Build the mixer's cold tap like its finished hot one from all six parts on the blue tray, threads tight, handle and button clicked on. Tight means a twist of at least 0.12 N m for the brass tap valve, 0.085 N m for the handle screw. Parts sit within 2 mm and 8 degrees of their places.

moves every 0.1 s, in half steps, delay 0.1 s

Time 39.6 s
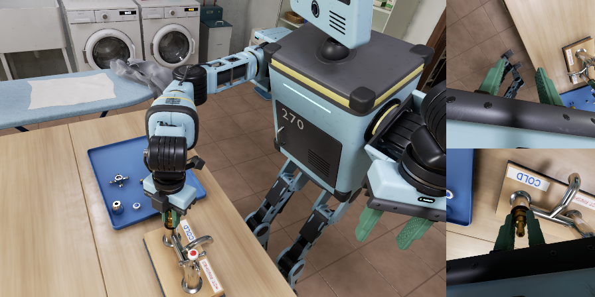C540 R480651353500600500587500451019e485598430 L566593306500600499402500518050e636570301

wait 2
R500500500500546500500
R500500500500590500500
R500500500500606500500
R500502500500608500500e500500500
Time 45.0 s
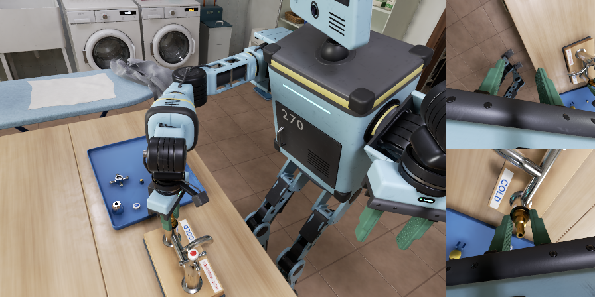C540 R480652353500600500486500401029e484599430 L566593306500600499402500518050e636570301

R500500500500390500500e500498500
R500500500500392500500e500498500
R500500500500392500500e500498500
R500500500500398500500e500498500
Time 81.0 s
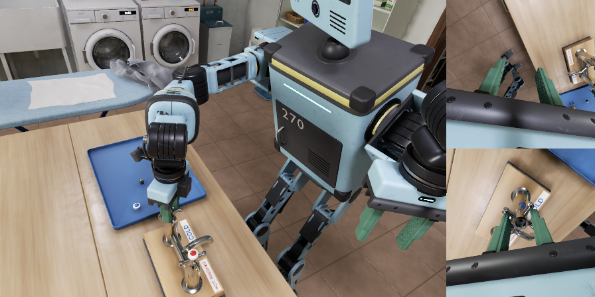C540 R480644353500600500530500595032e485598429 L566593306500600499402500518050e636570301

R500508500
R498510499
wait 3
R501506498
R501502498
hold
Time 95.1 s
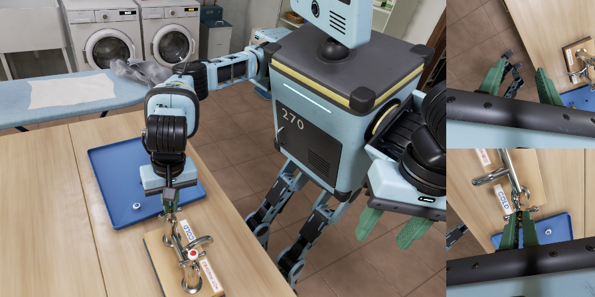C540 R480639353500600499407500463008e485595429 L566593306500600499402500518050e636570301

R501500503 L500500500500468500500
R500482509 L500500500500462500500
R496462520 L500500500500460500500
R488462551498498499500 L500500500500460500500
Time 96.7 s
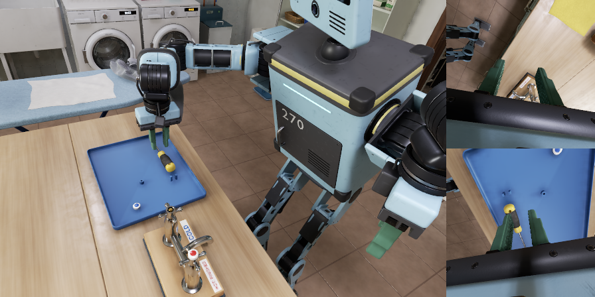C540 R463642417500600500411500454025e466601493 L566593306500600500442500419050e637568302

R477520599500494500503e520500600 L500500500500462500500
R477530599501496498500e527500597 L500500500500460500500
R476540594501496498500e529504589 L500500500500460500500
R480550574e527510567 L500500500500462500500
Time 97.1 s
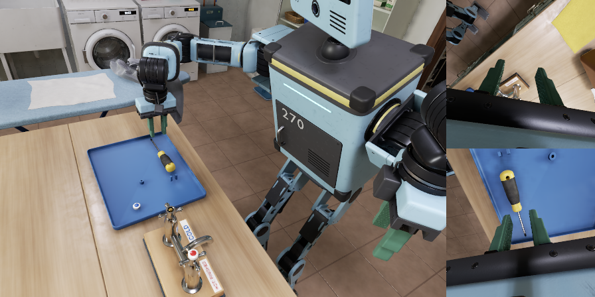C540 R458648438500600500413500451028e471602514 L566593306500600500468500405050e637567302

R486552550 L500500500500462500500
R494548524 L500496500500462500500
R499548511 L501502498500464500500
R499526502 L501500498498478499500
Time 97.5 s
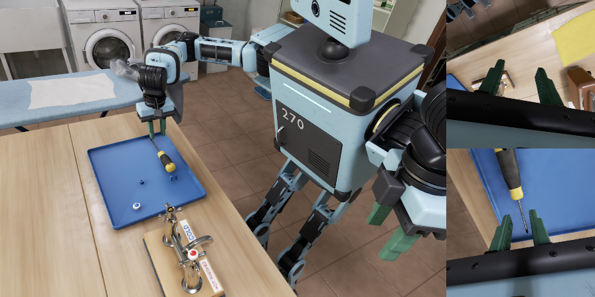C540 R456659445500600500413500450028e474605520 L566593306500600500496500400050e637567302

R500508500
L500500500500500500500
hold
R500502500500498500496
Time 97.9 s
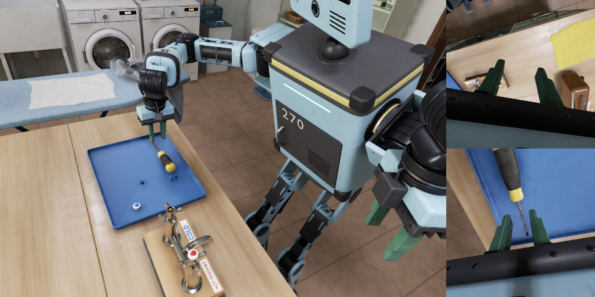C540 R456660445500600500413500450028e474605520 L566593306501600500499500400050e637567302

R501518503
R502536508500498500495
R504546509
R503548506
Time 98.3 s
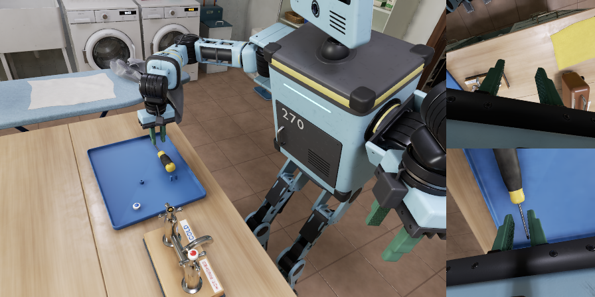C540 R457666446500600500414500449022e475607521 L566593306501600500499500400050e637567302

R501548503
R499544502
R499534502
R500522500
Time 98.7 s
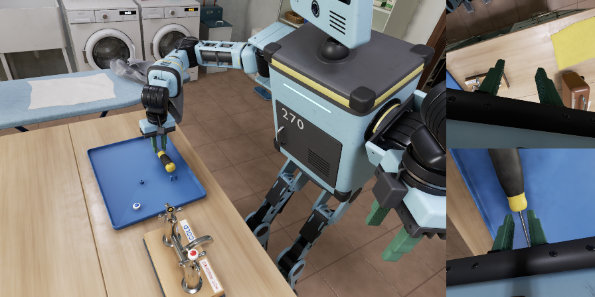C540 R457675447500600500414500449022e476610521 L566593306501600500499500400050e637567302

hold
hold
R500500500500498500478
hold
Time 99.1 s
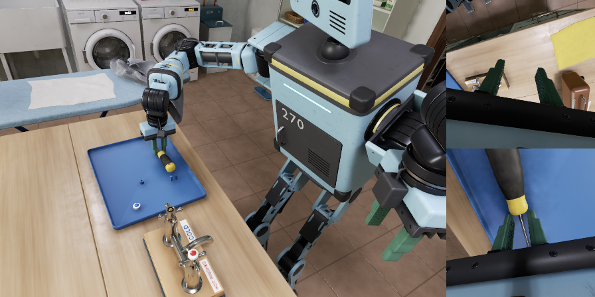C540 R457676447500600500414500449021e476610521 L566593306501600500499500400050e637567302

hold
hold
hold
hold
R504478493 L481498517500488500500
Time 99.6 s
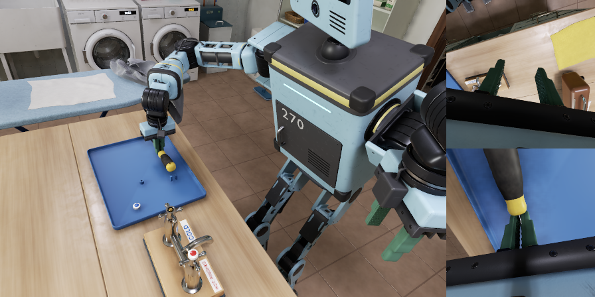C540 R457676447500600500414500448005e476610521 L566593306501600500499500400050e637567302

R510456482497502501500 L460498535500474500500
R518444467489504499500e493480496 L441496557500462500500
R526444453477506496500 L430494573500452500500e437448516
R531446439461510492500 L423494583500448500500e428440522
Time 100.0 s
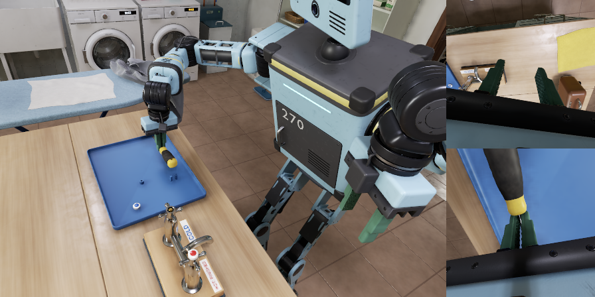C540 R460666440501600492413497451005e475607520 L555592317501600500525500403050e627559304

R532450429447512489500 L418494587499448502500e421442527
R537448420441514486500 L417498585500448500500e416450532
R544438412441514483500 L416496582502446501500e411464533
R546434411442514482500 L418492578502446501500e411474533
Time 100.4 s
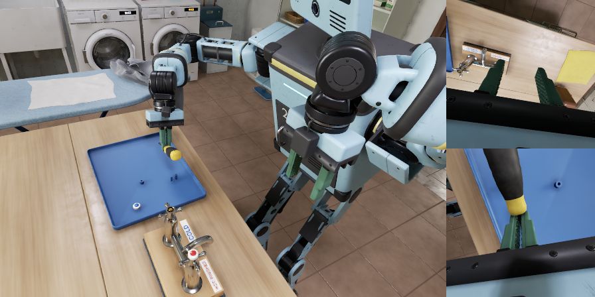C540 R468654424507588453408488463005e477607525 L537591335501600500560499420050e609548311

R549432411440512481500 L419492577501448503500
R548430412440512481500 L421494578499448502500
R547432414441510479500 L423498579500448500500
R544430415442508477500 L422498580500448500500
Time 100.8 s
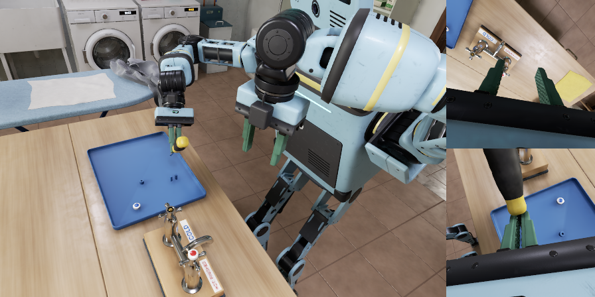C540 R477642407511564424404488475005e478608526 L522590350501600500583499445050e595544318

R542434416444506478500 L418498578501448503500
R541434417444506478500 L416496579501448503500e422482585
R541436422446504477500 L413494580500448500500e421488594
R533448440458502481500 L417492580500450500500
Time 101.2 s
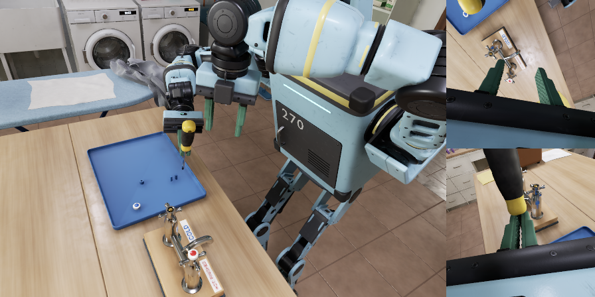C540 R486627389515526405402495483005e477616520 L505589367501600500598500480050e577539334

R521464461472502489500 L426494573499452502500
R511484481485500494500 L444498556499462502500
R504494493 L464498542501474503500
L481498522501486503500
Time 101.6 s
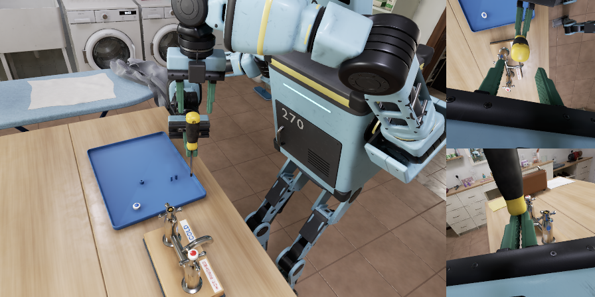C540 R490621382516508402401500484005e476624513 L490588382500600500599500514050e561541355

hold
L501500498
L501500498500500500500
L502504501
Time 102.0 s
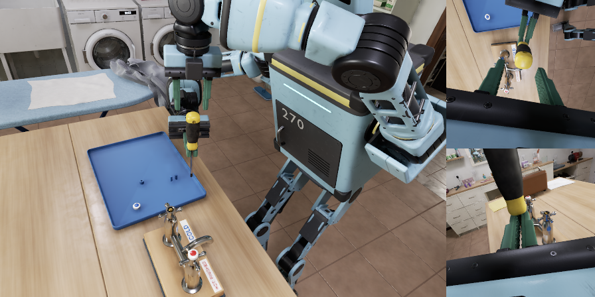C540 R490621382516508402401500484005e476624513 L489588383500600500599500516050e561541356

L503522506
L504544509
L503560506
L503566504
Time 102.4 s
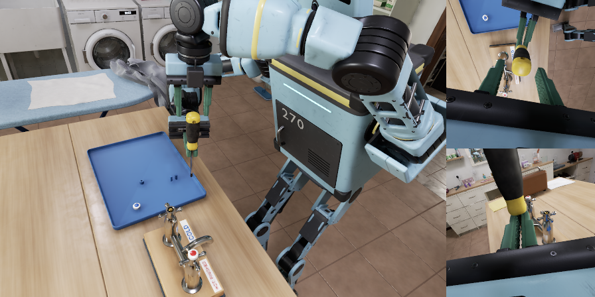C540 R490621382516508402401500484005e476624513 L490596384500600500599500516050e560542354

L502566501
L502562501
L500546500
L500528500
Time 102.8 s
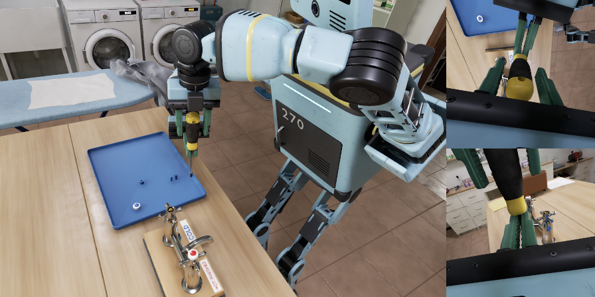C540 R490621382516508402401500484005e476624513 L490609384500600500599500516050e559545351

L501512498
hold
hold
L500500500500500500460
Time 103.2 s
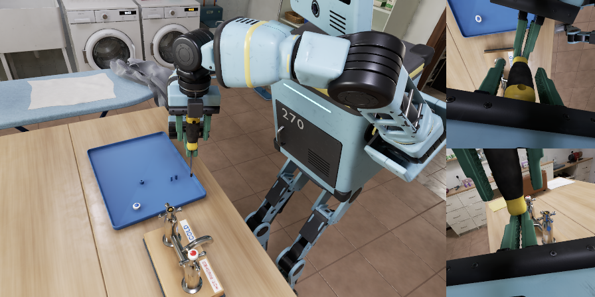C540 R490621382516508402401500484005e476624513 L490610384500600500599500516050e559546350

L500500500500500500460
L500500500500500500460
L500500500501500498466
hold
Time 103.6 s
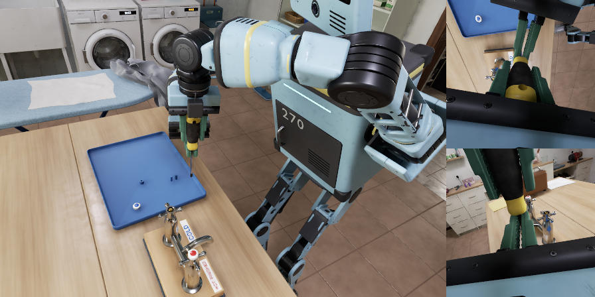C540 R490621382516508402401500484005e476624513 L490610384500600500599500516032e559546350

L500500500500500500500
hold
hold
R500500500500502500521
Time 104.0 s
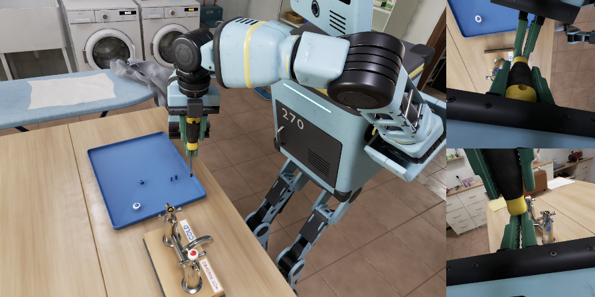C540 R490621382516508402401500484005e476624513 L490610384500600500599500516032e559546350

hold
hold
hold
R499500511 L500498500
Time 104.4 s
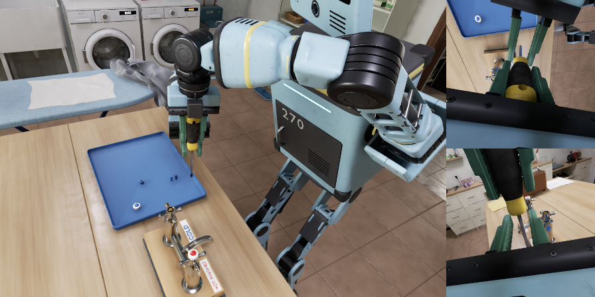C540 R490621382515508402401500485026e477625513 L490610384500600500599500516032e559546350

R494500531
R492500544 L498490495500498500500
R490498543 L493474483500494500500
R494498528 L486466458500488500500
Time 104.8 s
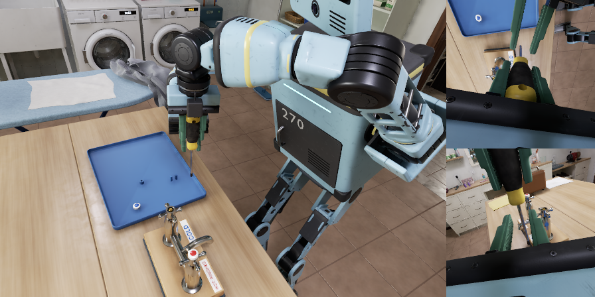C540 R489621390515508401401500485026e478618521 L490608383500600500598500518032e559546350

R498500512 L478466431500480500500
L472470414500474500500
L469470410500472500500
L474478415498472499500
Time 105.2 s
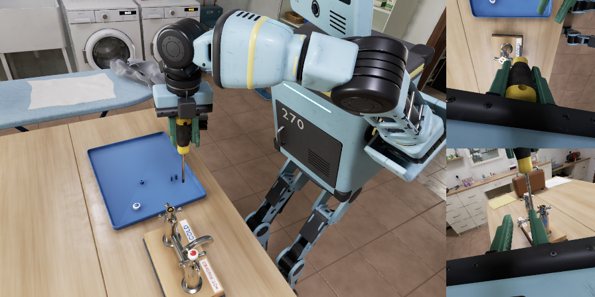C540 R488621391515508402401500485026e479617523 L484601366500600501594499535032e559548347

L478488420498474499500
L485504439498480499500
L493522467
L497526489499498502500
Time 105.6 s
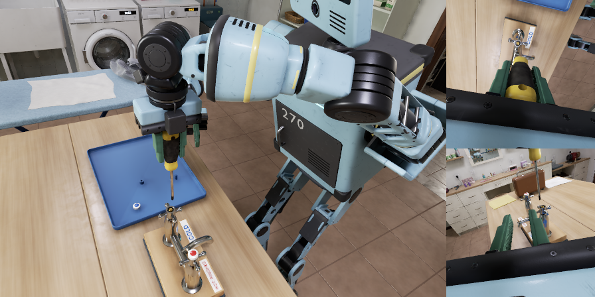C540 R488621391515508402401500485026e479618523 L481601353501600500588499548032e557552346

hold
hold
hold
L500502500
L498506499
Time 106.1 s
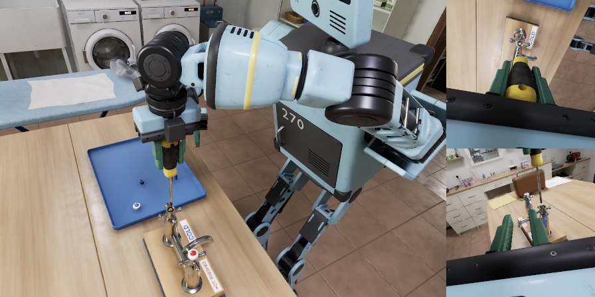C540 R488621391515508402401500485026e479618523 L481603353500600500588500548032e557552345

L497510501
L497510501
L499508502
L500508500
